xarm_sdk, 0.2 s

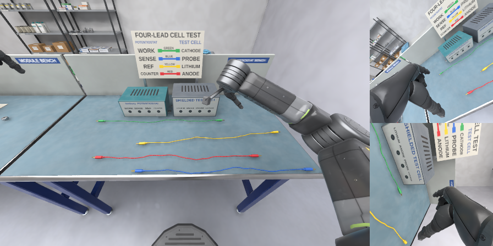R 582 -217 225, 18 -62 -77, 97 25 3, 72, tips 15 -12 123, 15 106 124, 6 44 75, -10 40 66, -22 39 60. L 408 475 394, 0 0 -100, -100 0 0, 72, tips 15 12 123, 15 -106 124, 6 -44 74, -10 -40 67, -21 -39 60. Base. Head 0 40. Camera 102 2 523, 73 0 -68, 0 -100 0
right.set_servo_cartesian([581.9, -217.5, 224.8, 177.8, 39.8, 103.0])
right.set_gripper_position(637)
right.move_thumb(15.1, -12.3, 123.0)
right.move_index(15.3, 105.6, 123.8)
right.move_middle(6.3, 43.9, 74.5)
right.move_ring(-9.7, 39.7, 66.4)
right.move_little(-21.5, 38.5, 60.2)
left.set_servo_cartesian([407.8, 474.8, 393.7, -179.9, -0.1, -90.0])
left.set_gripper_position(637)
left.move_thumb(15.1, 12.3, 123.0)
left.move_index(15.4, -105.5, 123.8)
left.move_middle(6.1, -43.7, 74.3)
left.move_ring(-10.0, -39.8, 66.6)
left.move_little(-21.5, -38.5, 60.1)
base.move(0.0, 0.0, 0.0)
head.move(-0.1, 40.0)

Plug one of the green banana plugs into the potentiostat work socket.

right.set_servo_cartesian([573.8, -229.7, 220.0, 179.9, 40.1, 100.8])
right.set_gripper_position(634)
right.move_thumb(14.9, -12.0, 123.1)
right.move_index(15.6, 105.6, 124.2)
right.move_middle(6.2, 43.6, 75.2)
right.move_ring(-9.7, 39.8, 66.3)
right.move_little(-21.3, 38.5, 60.1)
left.set_servo_cartesian([407.9, 474.7, 393.6, -179.9, -0.1, -90.0])
left.set_gripper_position(634)
left.move_thumb(15.0, 12.0, 123.1)
left.move_index(15.6, -105.7, 124.2)
left.move_middle(6.1, -43.7, 74.2)
left.move_ring(-10.0, -39.8, 66.3)
left.move_little(-21.3, -38.6, 60.1)
base.move(0.0, -0.1, 0.0)
